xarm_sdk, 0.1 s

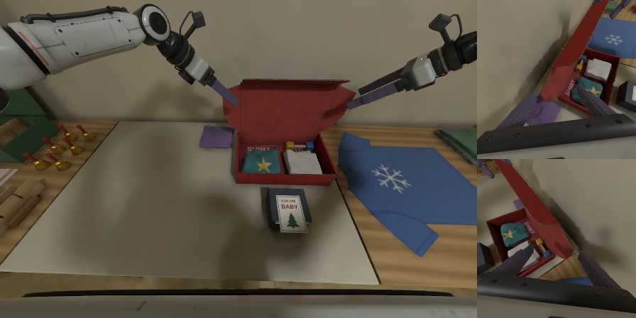R 649 -402 276, 43 48 -76, 74 -67 0, 115. L 669 44 277, 35 -54 -76, -84 -54 0, 105. Base. Head 0 50. Camera 147 0 551, 64 0 -77, 0 -100 0
right.set_servo_cartesian([649.0, -402.3, 275.8, -179.9, -40.3, 47.6])
right.set_gripper_position(766)
left.set_servo_cartesian([668.8, 43.8, 276.7, 179.9, -40.2, -57.4])
left.set_gripper_position(694)
base.move(0.0, 0.0, 0.0)
head.move(-0.1, 49.9)

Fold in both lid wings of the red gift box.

right.set_servo_cartesian([652.0, -400.3, 271.8, -179.9, -40.3, 47.6])
left.set_servo_cartesian([670.8, 40.8, 272.7, 180.0, -40.3, -57.4])
base.move(-0.2, 0.0, 0.0)
head.move(-0.1, 49.8)
